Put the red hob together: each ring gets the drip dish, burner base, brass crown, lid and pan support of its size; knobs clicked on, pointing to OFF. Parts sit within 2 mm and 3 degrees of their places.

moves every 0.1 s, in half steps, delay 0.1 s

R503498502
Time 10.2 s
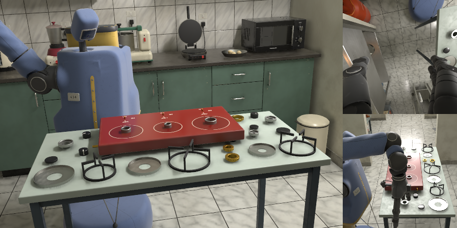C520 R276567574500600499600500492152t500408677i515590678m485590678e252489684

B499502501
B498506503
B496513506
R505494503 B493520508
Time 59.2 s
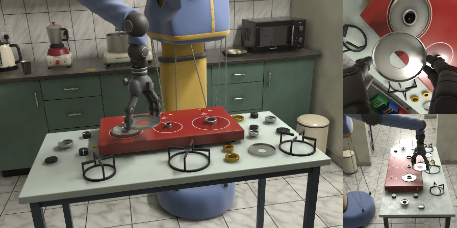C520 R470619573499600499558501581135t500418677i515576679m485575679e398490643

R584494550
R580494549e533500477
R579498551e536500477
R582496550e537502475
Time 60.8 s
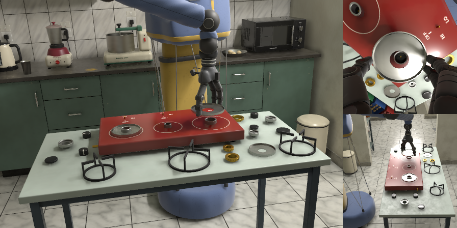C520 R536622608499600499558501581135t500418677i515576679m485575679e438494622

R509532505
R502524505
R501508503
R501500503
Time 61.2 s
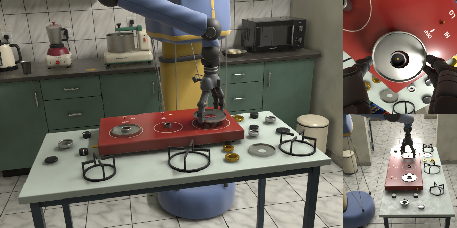C520 R538630610499600500558500581135t500418677i515576679m485575679e442499621

hold
hold
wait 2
R500498500
R501498498t500515503i500486502
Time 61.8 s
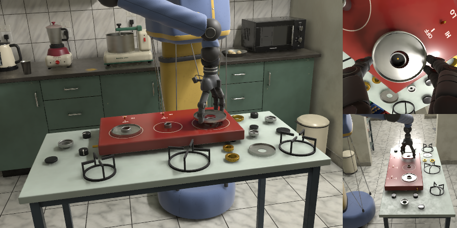C520 R538630610500600500558500581135t500418677i515576679m485575679e441499621

hold
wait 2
R502498501
R503498499
R504500497
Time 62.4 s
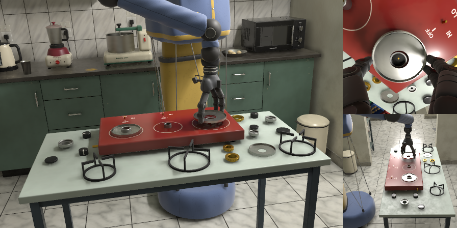C520 R538630609500600500558500581135t500418677i515576679m485575679e441499621

R505500496
R505500496
R504500497
hold
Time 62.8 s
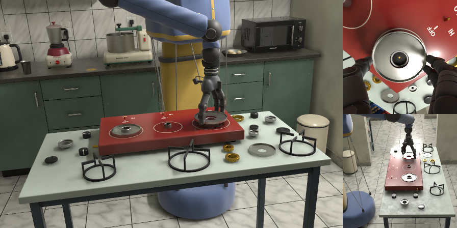C520 R539631608500600500558500581135t500418677i515576679m485575679e442500621

hold
hold
R501498503
R501500503
R501504503
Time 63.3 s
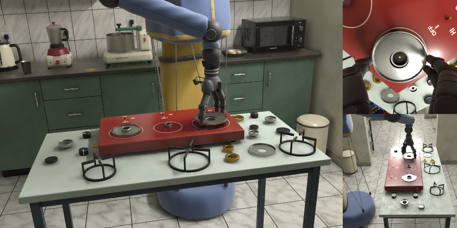C520 R539632607500600500558500581135t500418677i515576679m485575679e442500621

R503506504
R500506504
R500506504
R500506504
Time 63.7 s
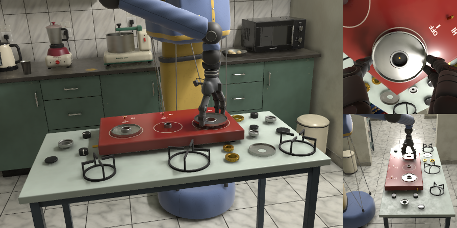C520 R539633608500600500558500581135t500418677i515576679m485575679e443501621

R501506503
R501506503
R503504504
R503504504
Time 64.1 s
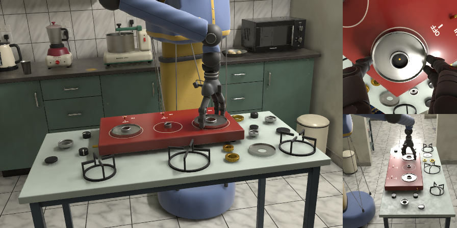C520 R539635608500600500558500581135t500418677i515576679m485575679e443502621

R501504503
R501496503
hold
hold
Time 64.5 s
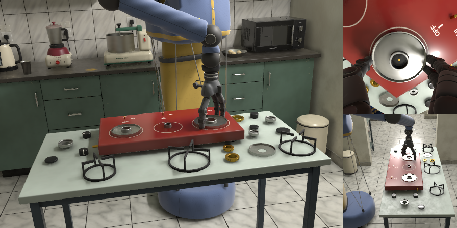C520 R539636608500600500558500581135t500418677i515576679m485575679e443503621

hold
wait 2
Rt500511502i500490501m500491501
Rt500504501i500497501m500497501
Rt500499500i500501500m500501500
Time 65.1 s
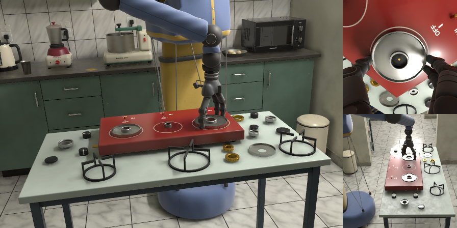C520 R539636608500600500558500581135t500417677i515576678m485575679e443503621

Rt500498500i500503500m500503500
Rt500497500i500503500m500503500
Rt500497500i500504500m500504500
Rt500492499i500510500m500510500
Rt500494500i500510500m500511500
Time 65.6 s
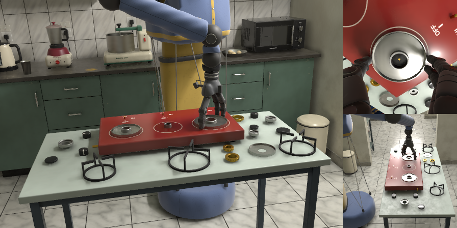C520 R539636608500600500558500581144t500413677i515580678m485579679e443502621

hold
hold
Rt500501500
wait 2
R501494503
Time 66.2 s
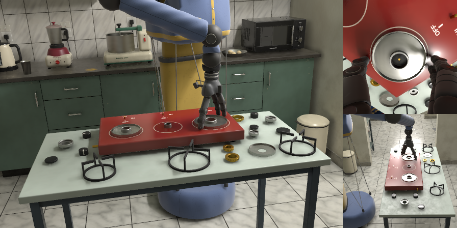C520 R539636608500600500558500581152t500408677i515590678m485590678e443502621

R501490503
R501482503
R501474503
R501468503
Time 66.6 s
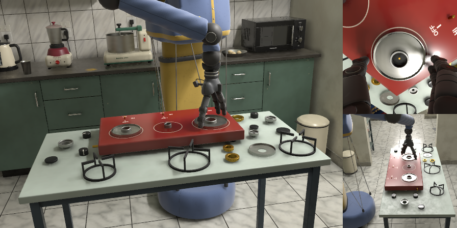C520 R539633608500600500558500581152t500408676i515590678m485590678e443502621

R501466503
R502474501500502500500
hold
hold
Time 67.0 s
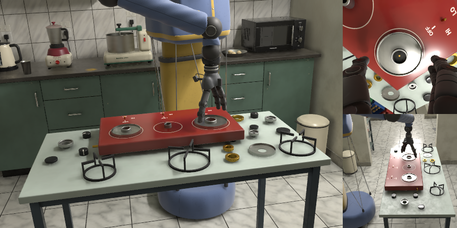C520 R539628608500600500559500581152t500408676i515590678m485590678e441499621

hold
R502484501t500509500i500492500m500492500
R506470497t500512500i500488500m500488500
R520468484500498500500t500511499i500489499m500490499
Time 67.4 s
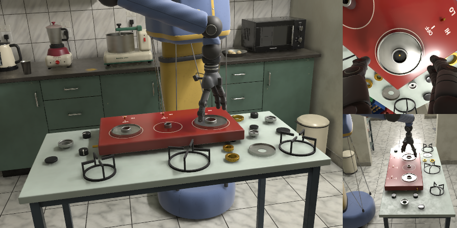C520 R539626607500600500559500581148t500414677i515585679m485585679e441498621

R536476468500494500500t500504500i500502499m500502499
R555486451499490502500t500502501i500499500m500499500e562490484
R570494441499488502500t500498500i500496500m500497500e579492482
R575498436500486500500t500502500i500495500e582496484
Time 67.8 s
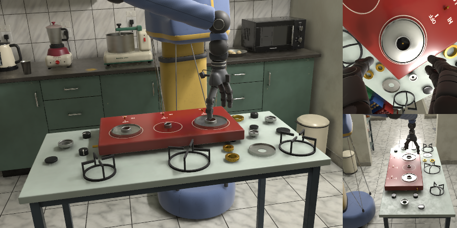C520 R548622599500600500554500584137t500421677i515580678m485580678e448496619

R571498439500484500500t500503500i500496500m500496500
R568496440498482499500t500505501i500497501
R570496441498482499500t500501500i500499500
R573496440498484499500t500502500i500497500m500498500
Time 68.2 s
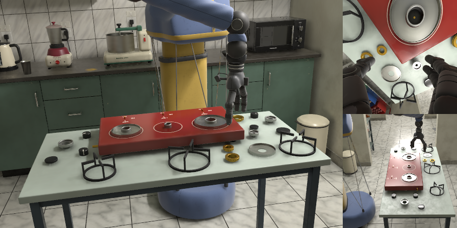C520 R562623584500600501544499590128t500424677i515574679m485575678e466495616

R575498439497486501500t500508501i500493501m500493501
R574500438497488501500t500501500i500499500m500499500
R567506441498490499500t500498499i500503499m500502499e594510504
R555532451
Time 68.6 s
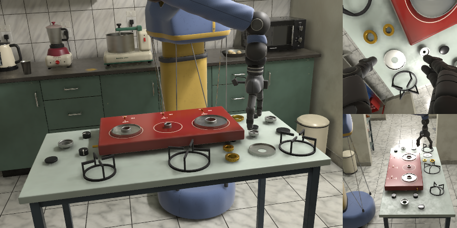C520 R577623571499600501535499594121t500427678i515571679m485571679e485496615

R543556464
R522572480496500500500m500501500
R508574493
R499562502
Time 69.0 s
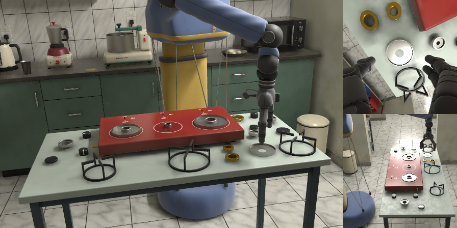C520 R585636563499600501533499594127t500425677i515574678m485575678e501503616

R497546505
R499528506
R500516504
R501504503
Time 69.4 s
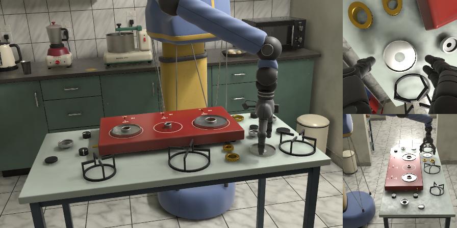C520 R585645563500600500533500594127t500425677i515574678m485575678e503510617

hold
hold
hold
R500500504
R498504503
